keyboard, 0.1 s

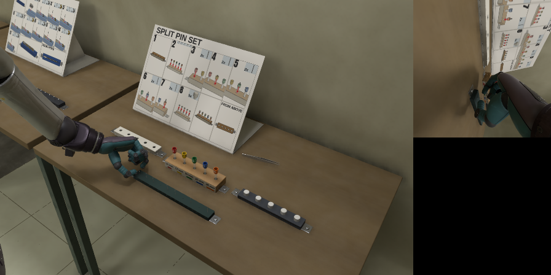R -180 704 757, 62 64 -46, 59 0 81, 7, tips 18 31 107, 18 64 108, 7 43 74, -10 40 66, -22 39 59. Base. Camera 725, 0 61 79, 100 0 0

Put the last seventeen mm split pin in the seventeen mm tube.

> x2 thumb 0 3 -1 index 1 -3 1
